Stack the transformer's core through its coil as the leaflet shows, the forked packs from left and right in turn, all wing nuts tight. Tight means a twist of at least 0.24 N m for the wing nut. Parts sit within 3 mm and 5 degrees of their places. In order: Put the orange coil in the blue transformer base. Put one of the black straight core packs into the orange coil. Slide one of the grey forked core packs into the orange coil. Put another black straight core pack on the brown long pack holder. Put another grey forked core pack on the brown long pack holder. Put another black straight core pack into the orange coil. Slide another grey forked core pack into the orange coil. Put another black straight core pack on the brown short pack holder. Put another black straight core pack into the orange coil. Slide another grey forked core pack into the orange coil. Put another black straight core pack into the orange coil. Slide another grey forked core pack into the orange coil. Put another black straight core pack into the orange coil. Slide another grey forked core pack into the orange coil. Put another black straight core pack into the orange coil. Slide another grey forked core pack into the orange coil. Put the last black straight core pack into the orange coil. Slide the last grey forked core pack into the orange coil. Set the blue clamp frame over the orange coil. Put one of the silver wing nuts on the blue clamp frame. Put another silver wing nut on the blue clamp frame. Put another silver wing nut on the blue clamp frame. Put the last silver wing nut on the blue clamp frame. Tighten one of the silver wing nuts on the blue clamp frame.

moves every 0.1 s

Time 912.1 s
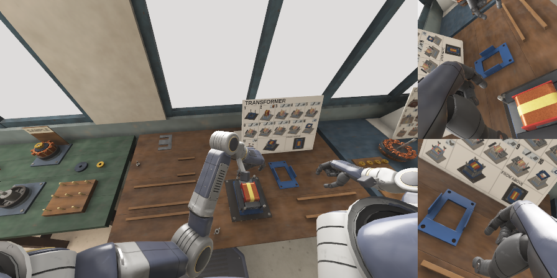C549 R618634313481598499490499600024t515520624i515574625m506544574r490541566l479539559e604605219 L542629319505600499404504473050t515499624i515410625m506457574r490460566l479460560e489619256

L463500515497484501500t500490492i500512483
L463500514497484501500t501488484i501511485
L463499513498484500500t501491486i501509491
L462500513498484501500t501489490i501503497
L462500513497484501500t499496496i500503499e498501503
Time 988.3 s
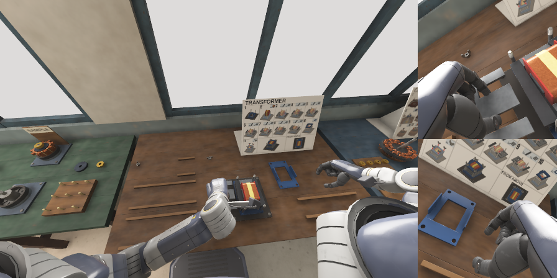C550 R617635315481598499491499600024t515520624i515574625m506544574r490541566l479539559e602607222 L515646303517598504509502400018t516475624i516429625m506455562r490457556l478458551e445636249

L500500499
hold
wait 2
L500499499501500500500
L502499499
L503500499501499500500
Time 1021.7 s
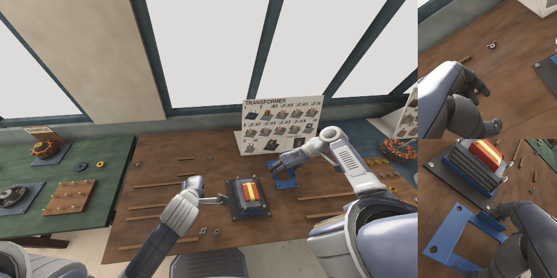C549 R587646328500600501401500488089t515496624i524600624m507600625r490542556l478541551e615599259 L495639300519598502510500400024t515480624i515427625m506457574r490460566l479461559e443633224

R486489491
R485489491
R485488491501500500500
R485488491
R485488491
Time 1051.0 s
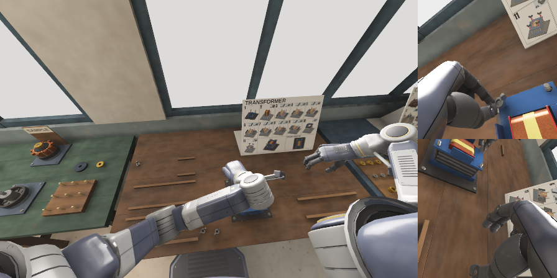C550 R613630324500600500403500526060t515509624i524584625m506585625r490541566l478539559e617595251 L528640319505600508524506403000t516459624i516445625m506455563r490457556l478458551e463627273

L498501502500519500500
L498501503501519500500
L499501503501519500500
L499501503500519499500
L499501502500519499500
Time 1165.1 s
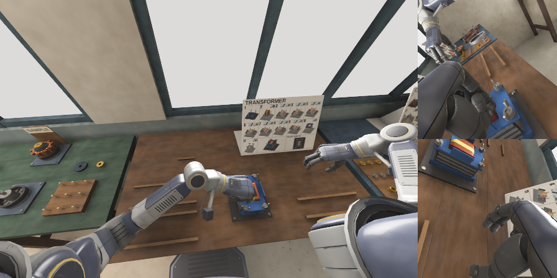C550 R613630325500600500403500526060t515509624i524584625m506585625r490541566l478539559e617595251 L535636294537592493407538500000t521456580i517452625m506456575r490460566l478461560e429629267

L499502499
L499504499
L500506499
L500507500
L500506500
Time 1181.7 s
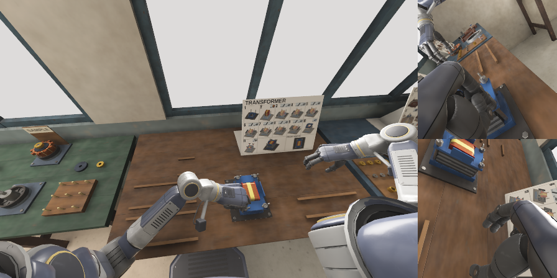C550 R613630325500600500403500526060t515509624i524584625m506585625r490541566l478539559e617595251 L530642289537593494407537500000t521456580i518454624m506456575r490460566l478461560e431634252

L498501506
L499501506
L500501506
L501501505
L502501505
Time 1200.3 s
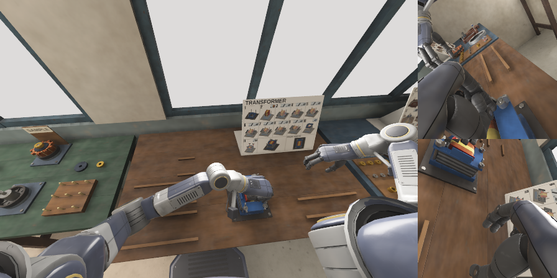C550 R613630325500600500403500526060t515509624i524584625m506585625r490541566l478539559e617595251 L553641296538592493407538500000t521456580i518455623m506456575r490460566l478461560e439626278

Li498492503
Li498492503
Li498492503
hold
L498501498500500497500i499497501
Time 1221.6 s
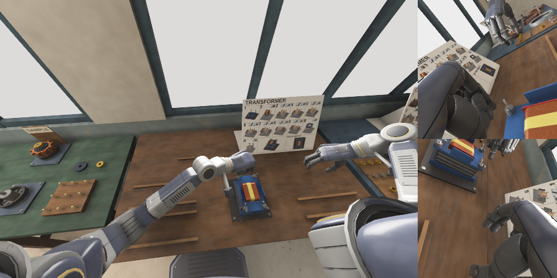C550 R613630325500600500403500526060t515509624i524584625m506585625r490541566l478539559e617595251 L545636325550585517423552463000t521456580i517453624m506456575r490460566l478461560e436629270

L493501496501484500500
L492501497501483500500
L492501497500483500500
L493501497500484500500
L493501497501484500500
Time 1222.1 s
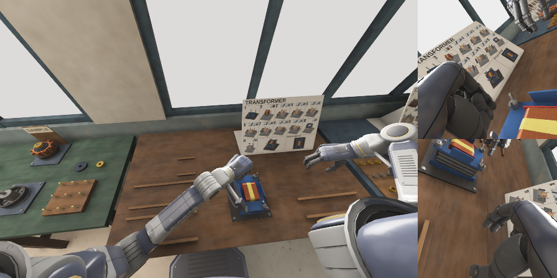C550 R613630325500600500403500526060t515509624i524584625m506585625r490541566l478539559e617595251 L541636324543585531438553442000t521456580i517453624m506456575r490460566l478461560e441635255

L493501497501484500500
L492502496500483500500
L492501496500483500500
L493500497501484501500
L493500497501484501500
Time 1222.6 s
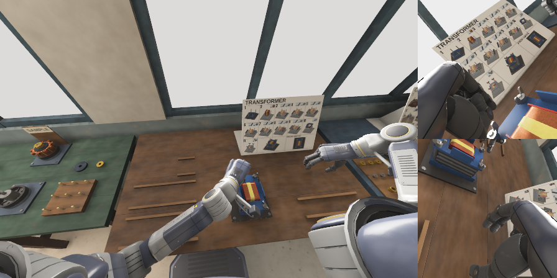C550 R613630325500600500403500526060t515509624i524584625m506585625r490541566l478539559e617595251 L537636323531585543458553426000t521456580i517453624m506456575r490460566l478461560e444636249

L493501497500483500500
L494501497500483500500
L494500498500484500500
L494500498500484500500
L493501497500483500500
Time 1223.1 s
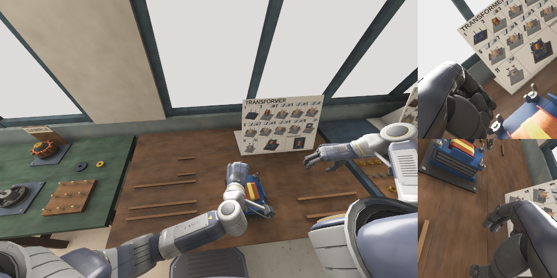C550 R613630325500600500403500526060t515509624i524584625m506585625r490541566l478539559e617595251 L534636323517585551484553417000t521456580i517453624m506456575r490460566l478461560e448635255

L493501497500483500500
L494501497500484500500
L494501498500484500500
L494501498500484500500
L494501497500485500500
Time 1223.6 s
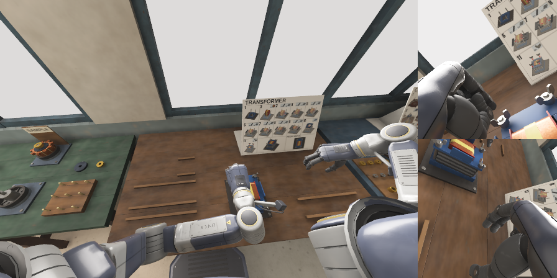C550 R613630325500600500403500526060t515509624i524584625m506585625r490541566l478539559e617595251 L530636322501585553510553416000t521456580i517453624m506456575r490460566l478461560e456632263

L496500497500491501500
L498500499500497501500
hold
L499501499
hold
L500502500
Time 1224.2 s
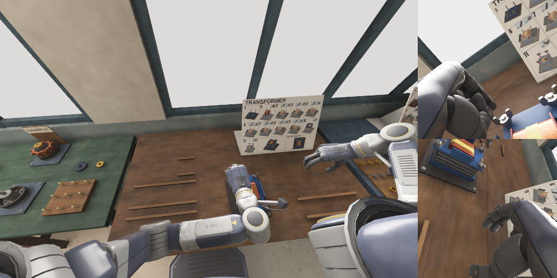C550 R613630325500600500403500526060t515509624i524584625m506585625r490541566l478539559e617595251 L529636322497585553515553417000t521456580i517453624m506456575r490460566l478461560e459631264

L500504502
L500505503
L500505503500499499500
L500505501
L500506500500500500500
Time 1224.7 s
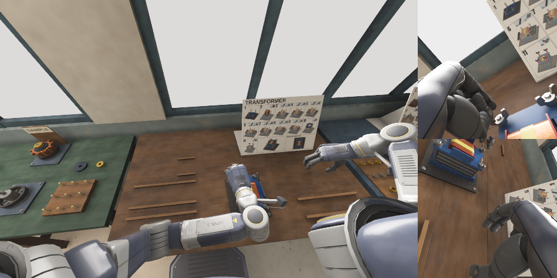C550 R613630325500600500403500526060t515509624i524584625m506585625r490541566l478539559e617595251 L530638323497585553516553417000t521456580i517453624m506456575r490460566l478461560e459631264

L499506499
L499506498
L501506498
L502506498
L503504497
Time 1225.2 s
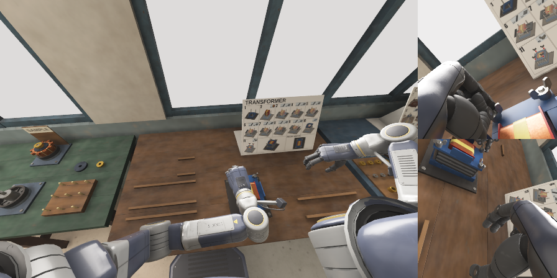C550 R613630325500600500403500526060t515509624i524584625m506585625r490541566l478539559e617595251 L530641323497585553515553417000t521456580i517453624m506456575r490460566l478461560e459631264

L504501496
L504501496
L504501495
L504501495
L504501494
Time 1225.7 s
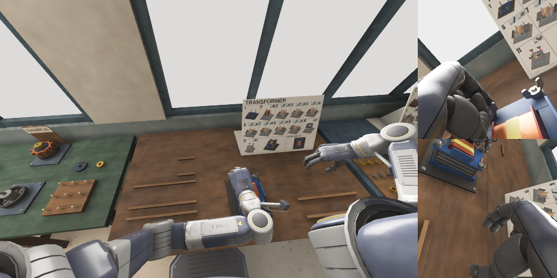C550 R613630325500600500403500526060t515509624i524584625m506585625r490541566l478539559e617595251 L533641321497585553516553417000t521456580i517449625m506456575r490460566l478461560e461631265

L505501494
L505501494i501504499
L504501493i501505498
L502501492i501506498
L500500493
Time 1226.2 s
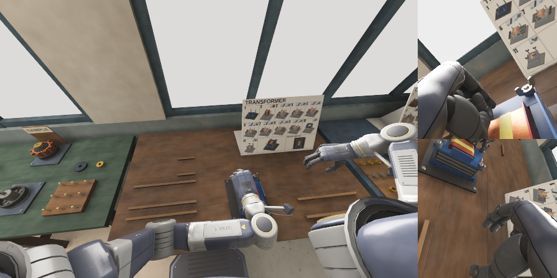C550 R613630324500600500403500526060t515509624i524584625m506585625r490541566l478539559e617595251 L535642319497585553515553417000t521456580i517451625m506456575r490460566l478461560e463630265

L499500493
L498501493i501505498
L496501494
L495501494
L494501496
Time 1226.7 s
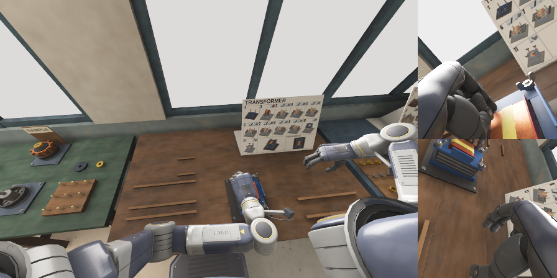C550 R613630325500600500403500526060t515509624i524584625m506585625r490541566l478539559e617595251 L534642316497585553515553417000t521456580i518456623m506456575r490460566l478461560e462631264

L494500497i499499501
L493500497
L492500498
L492500499i500499500
L492500499
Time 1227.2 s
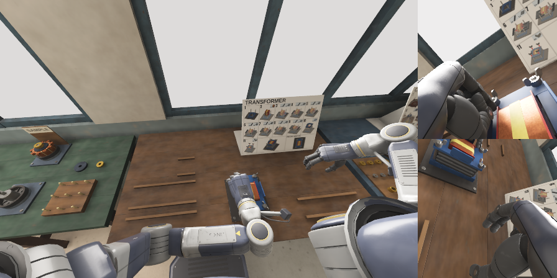C550 R613630325500600500403500526060t515509624i524584625m506585625r490540566l478539559e617595251 L531641315497585553515553417000t521456580i518456623m506456575r490460566l478461560e460632262

L493501500i500499500e496500502
Rl501500500 L493501501
L493501502
L493502503
L493503505
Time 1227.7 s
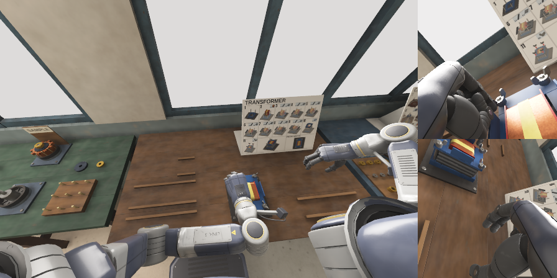C549 R613630325500600500403500526060t515509624i524584625m506585625r490540566l479539560e617595252 L528641316497585553515553417000t521456580i518457622m506457574r490460566l478461560e457632262

L494504506i499497502
L496504507
L496504507
L497503508i499494502
L499502507
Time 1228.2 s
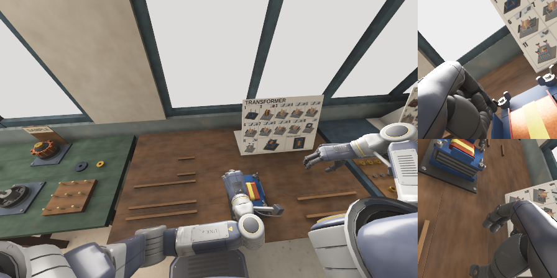C549 R613630325500600500403500526060t515509624i524584625m506585625r490540566l479539560e617595252 L527641319497585553515553416000t521456580i519459621m506457574r490460566l478461560e456633262

L499501499i499496502
Li499494503
Li499495502
L499501500i499494502
Li499492503
Li499495502
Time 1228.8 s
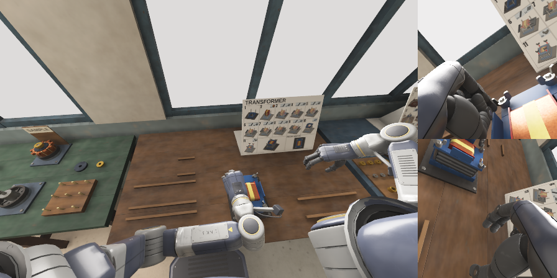C550 R613630325500600500403500526060t515509624i524584625m506585625r490540566l479539560e617595251 L526642318497585553515553417000t521456580i518457623m506456574r490460566l478461560e456633261

Li499494502
L499501499i499493502
L500501497i498491503
L501500495i499493502
L502500495500501500500i499493502
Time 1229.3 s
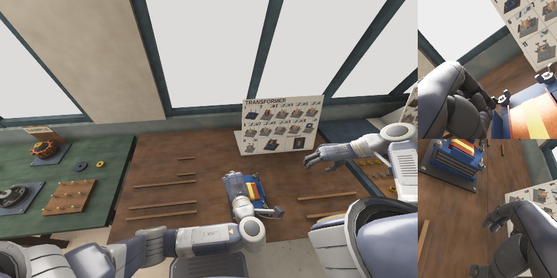C550 R613630325500600500403500526060t515509624i524584625m506585625r490540566l479539560e617595251 L527641317497585553515553417000t521456580i517451625m506456574r490460566l478461560e456633261

L503500498i500497501
Li499500500
L501501501i500501500
L500501502i500502499
L499502502
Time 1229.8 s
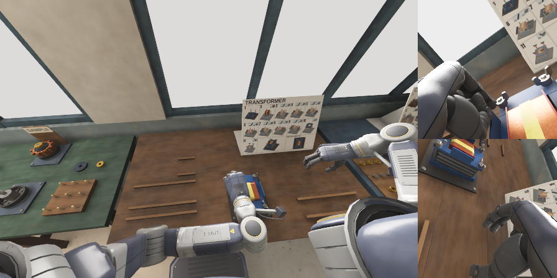C549 R613630325500600500403500526060t515509624i524584625m506585625r490540566l479539560e617595252 L528641317498585553515553416000t521456580i517452624m506457574r490460566l478461560e457633262

L498502502
L498502502
L499502502i499496501
L499502502i499496502
L499502502i499495502
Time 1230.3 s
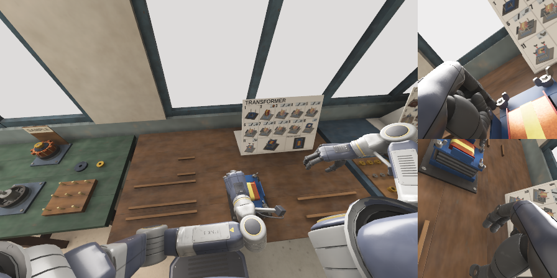C549 R613630325500600500403500526060t515509624i524584625m506585625r490540566l479539560e617595252 L528641318498585553515553416000t521456580i517453624m506457574r490460566l478461560e457633262

L499503503
Li500501500
L500502503
L500502504i500499500
Li499497501
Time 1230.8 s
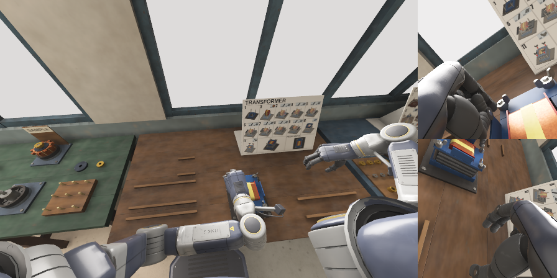C549 R613630325500600500403500526060t515509624i524584625m506585625r490540566l479539560e617595252 L528641319498585553515553416000t521456580i518456623m506456574r490460566l478461560e457632262

L499503503i499497501
Li499495502
L500501499i499497501
Li499496501
Li499496501
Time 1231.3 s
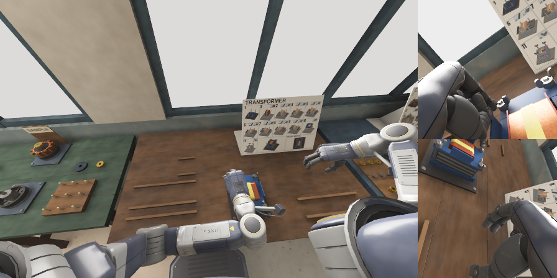C550 R613630325500600500403500526060t515509624i524584625m506585625r490540566l479539560e617595252 L528641319497585553515553416000t521456580i518455623m506457574r490460566l478461560e457632262

L500501500
Li499496502
hold
hold
Li500499500
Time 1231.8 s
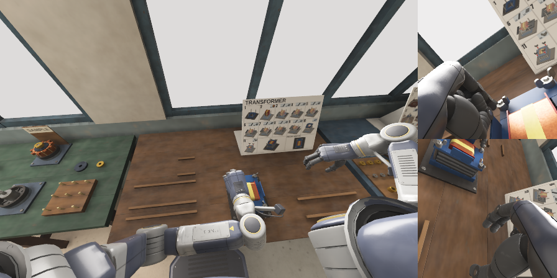C549 R613630325500600500403500526060t515509624i524584625m506585625r490540566l479539560e617595252 L528641319497585553515553416000t521456580i517454624m506457574r490460566l478461560e457632262

L500502500
L498503499498505500500i500498501
L496503499496512500500
L495502499495516500500
L496500500495518500500
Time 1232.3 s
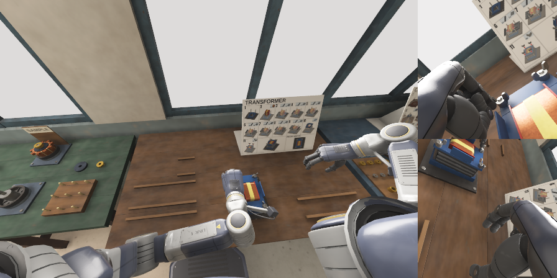C550 R613630325500600500403500526060t515509624i524584625m506585625r490540566l479539560e617595251 L527642318507588547499547412000t521456580i518453624m506456574r490460566l478461560e450635256

L497500500495518500500
L498500500495517501500
L499500501494517501500
L498501501494517500500
L498501500497512499500
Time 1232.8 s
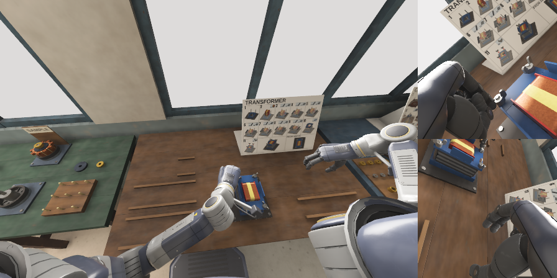C550 R613630325500600500403500526060t515509624i524584625m506585625r490540566l479539560e617595251 L527642319519592533470538412000t521456580i518452625m506456574r490460566l478461560e444636246

hold
L499501499500501500500
hold
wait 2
L499499498
L498498497
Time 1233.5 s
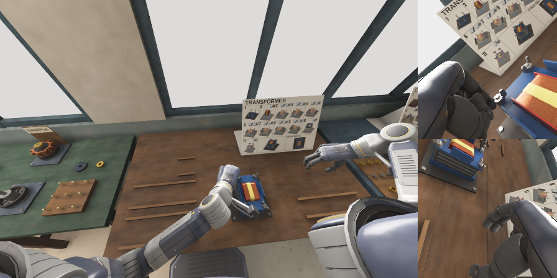C550 R613630325500600500403500526060t515509624i524584625m506585625r490540566l479539560e617595251 L527642319519592533468538413000t521456580i518452625m506456574r490460566l478461560e443636245

L498498498
hold
L499500500
L499501502
L500501502
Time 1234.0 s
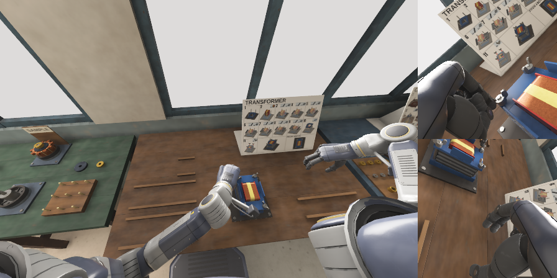C550 R613630325500600500403500526060t515509624i524584625m506585625r490540566l479539560e617595251 L526641319519592533468538413000t521456580i518452625m506456574r490460566l478461560e443636245

L500500501
L500500501
hold
L500500501i499497501
L500501502
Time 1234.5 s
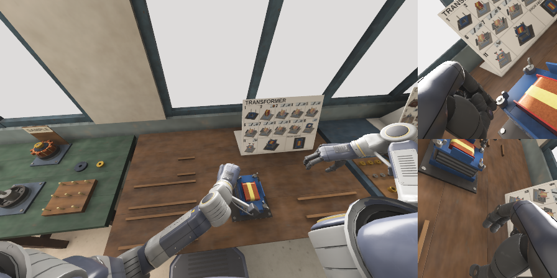C550 R613630325500600500403500526060t515509624i524584625m506585625r490540566l479539560e617595251 L527641320519592533468537413000t521456580i518455624m506456574r490460566l478461560e444636246

L500500502
Li499494502
L500500502i498493502
L500500502i498492503
L500500503i498493502
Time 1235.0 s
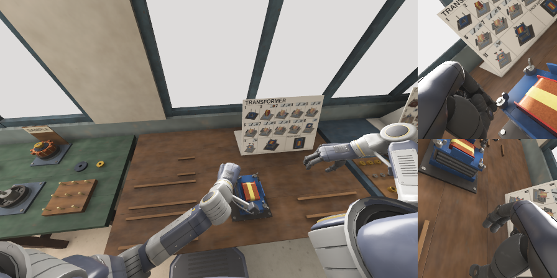C549 R613630325500600500403500526060t515509624i524584625m506585625r490540566l479539560e617595252 L527641320519593532468537413000t521456580i518457623m506456574r490460566l478461560e444636248

Li498490503
L500501503i497488504
L500501503i497486505
Li497485505
L500501503i497484505
